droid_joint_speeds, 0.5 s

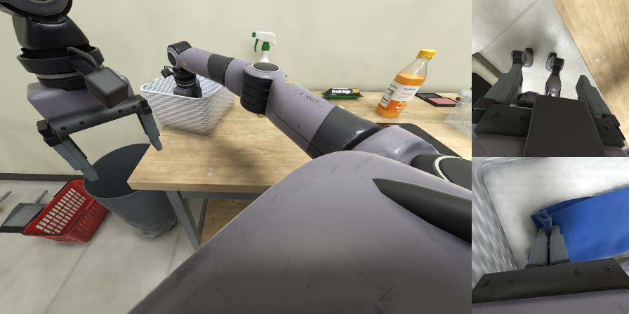R joints 94 20 -89 28 -96 84 -19, 661 -329 38, 19 -7 -98, 45 -88 15, 7. L joints 114 -4 -87 72 -68 98 -102, 399 -60 162, 0 0 -100, 0 -100 0, 94. Torso joints 302. Camera 119 -56 351, 53 -50 -68, -68 -73 0

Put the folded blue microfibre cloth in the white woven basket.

[-0.01, 0.02, 0.06, 0.05, 0.08, 0.06, 0.04, 0.45, 0.00, 0.00, 0.00, 0.00, 0.00, 0.00, 0.00, 0.00, 0.000]
